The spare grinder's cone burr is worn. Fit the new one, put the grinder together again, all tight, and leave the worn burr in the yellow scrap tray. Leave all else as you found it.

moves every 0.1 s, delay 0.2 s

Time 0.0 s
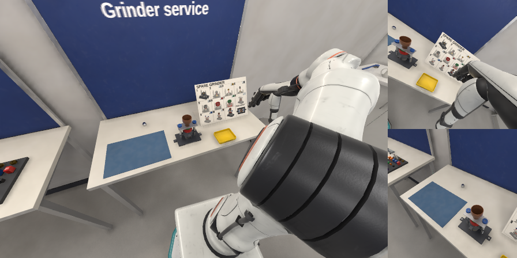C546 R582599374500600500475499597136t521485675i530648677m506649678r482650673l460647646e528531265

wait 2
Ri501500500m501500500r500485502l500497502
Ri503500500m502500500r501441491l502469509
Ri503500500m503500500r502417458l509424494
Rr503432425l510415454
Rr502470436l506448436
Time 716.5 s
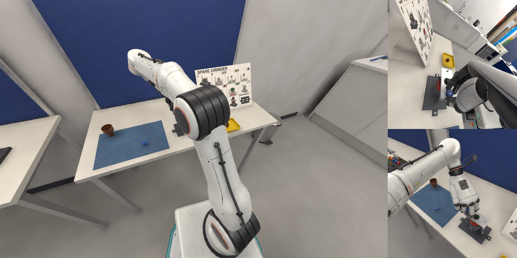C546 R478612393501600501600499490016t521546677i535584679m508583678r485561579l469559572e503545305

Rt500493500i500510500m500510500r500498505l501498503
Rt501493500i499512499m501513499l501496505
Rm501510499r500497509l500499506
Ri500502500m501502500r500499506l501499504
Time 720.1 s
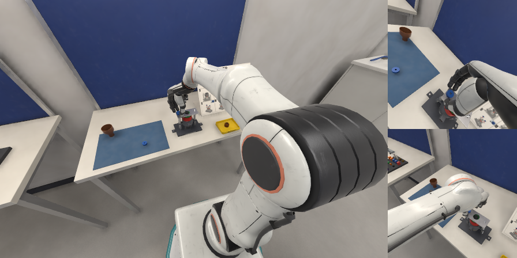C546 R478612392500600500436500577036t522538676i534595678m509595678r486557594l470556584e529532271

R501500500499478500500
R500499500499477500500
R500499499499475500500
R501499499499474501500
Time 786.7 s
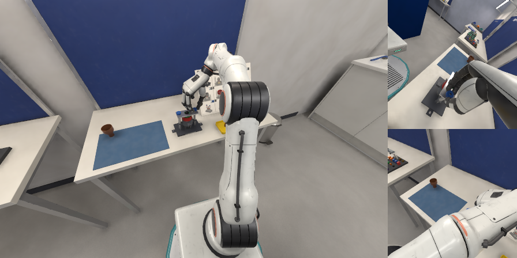C546 R500613400500600499409499459016t521543677i534581678m509580678r486557591l470556583e529546315

R501499498501527501500r500501496l500501497
R501499498501527501500t504526491r500501496l500501497
R500499498502527500500r500501496l500501497
R500499498502528500500
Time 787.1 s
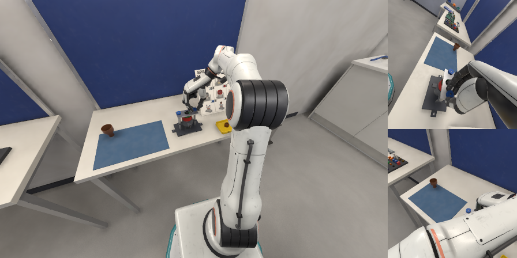C546 R500613400499600498400499501015t520544676i533581678m508580678r486557586l470557577e530539303

R500499498501527500500r499501497l500501497
R500499498501527500500
R500499498501527500500
R500499498501526500500r500502499
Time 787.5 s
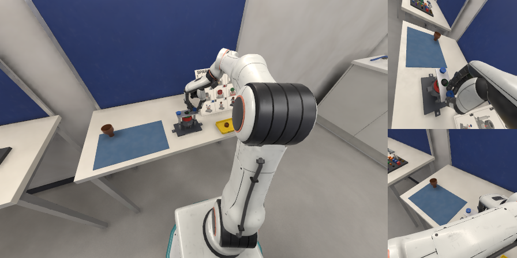C546 R500613400499600499407499536015t520545676i533581678m508580678r486558582l470558575e530535290

R500499497501524499500
R499499497501523499500
R500499497501521500500t504525492i498488495m500486493r499502499
R500499497501520500500
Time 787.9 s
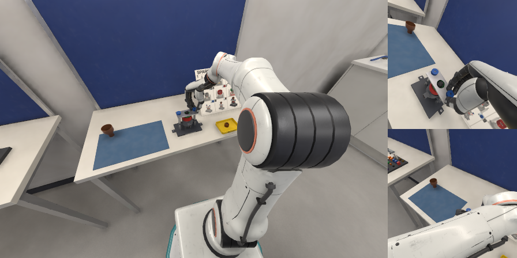C546 R500613401499600499430500572015t520545676i533581678m508580678r486560580l469559572e529533279

R499500497500519499500
R499500497500518499500
R498499497500517500500
R498499497500517500500
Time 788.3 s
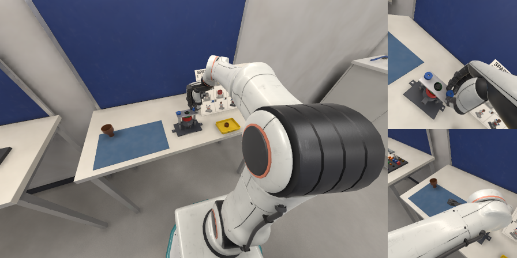C546 R500613401499600500452499588014t520545676i534582677m508581678r485561580l469559572e529532272

R498499497500517500500
R498499497500517499500
R498499497500517499500
R498499497500517500500
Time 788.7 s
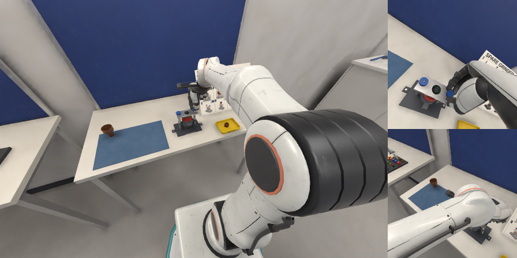C546 R500613401499600501479499598014t520545676i534581677m508581678r485561580l469559572e529532268

R498499497500519500500
R498499497500520500500
R498499497499522500500
R498499498499524500500
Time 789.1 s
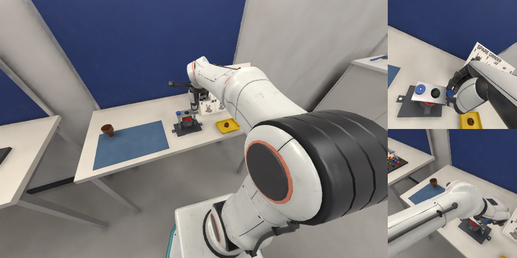C546 R500613401499600501506499600014t520546676i534582678m508581678r485561580l469559572e529532268

R498499498499526499500
R498499498499527499500
R498499498499527499500
R498499498499527500500
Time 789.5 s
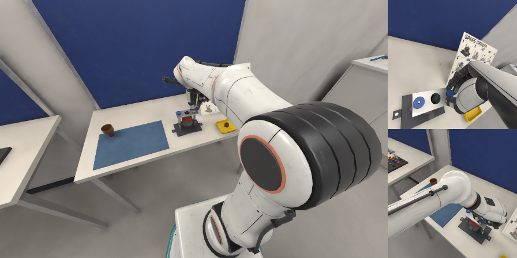C546 R500613401499600501536499593014t520546676i534582678m508581678r485561580l469559572e528532272

R498499499499527500500
R498499499499527500500t504522493i497485495m500484492
R498499499499527500500
R498499499499527500500
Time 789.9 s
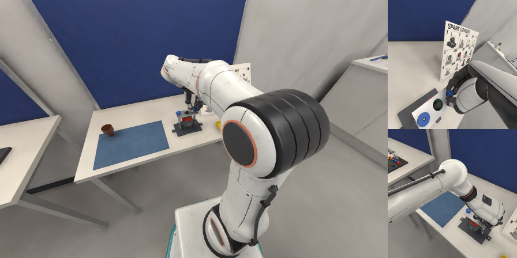C546 R500613401500600501573499568014t521546676i534583678m508581678r485561580l469559572e523533281

R497499499499527500500
R497499499499527500500
R497499500499526500500
R498499500499527500500
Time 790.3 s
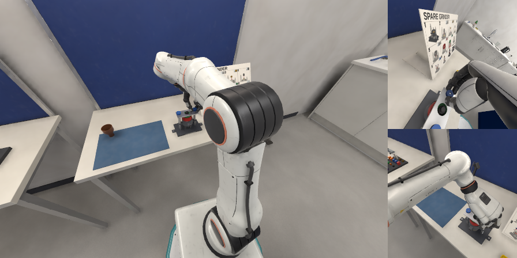C546 R500613401500600502594499533014t521546676i535582678m509581678r485561580l469559572e517536292

R498499500499527500500
R498500500499527501500
R498500500499524501500
R498500500499519501500
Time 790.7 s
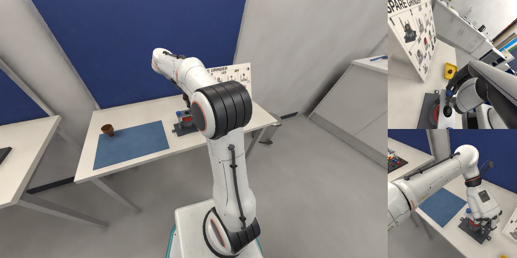C546 R500613401501600501600499494014t521546676i535582678m509581678r485561580l469559572e512542304

R498500500500512500500
R499500500500505500500
hold
Rt505523492
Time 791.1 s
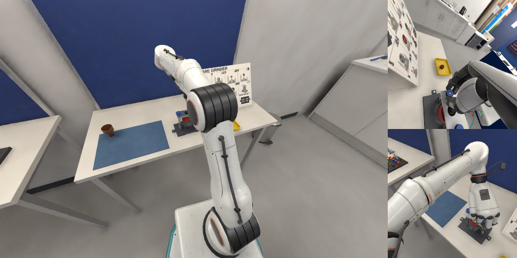C546 R500613400501600500594499466014t521546676i535583678m509581678r485561580l469559572e509547312

hold
Rt502512497i498493498m499492497
Rt499500500i500499500m500499500
Rt500499500i500501500m500501500
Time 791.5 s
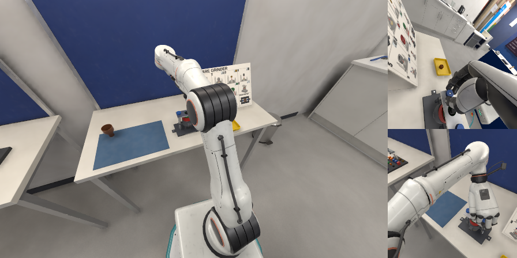C546 R500613401501600500594499465014t521546676i535583678m509581678r485561580l469559572e509547313

Rt500498500i500501500m501502500
Rt500498500i500502500
Rt500497500i500502500m500502500
Rt500491500i500510499m500512499r500497504l500498504
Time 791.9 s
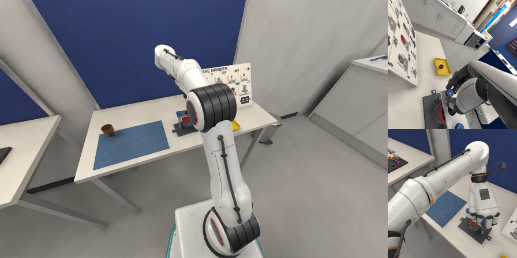C546 R500613401501600500594499465019t521544676i535585679m509584678r485561580l469559572e509547313

Rt500489500i499511498m500515499r501496505
R500500499t501489500i498508499r500498509l501496505
Rt501492501i499502501m500502501r500499505l501499507
R500499499500497500500m500498501r500500504l501499505
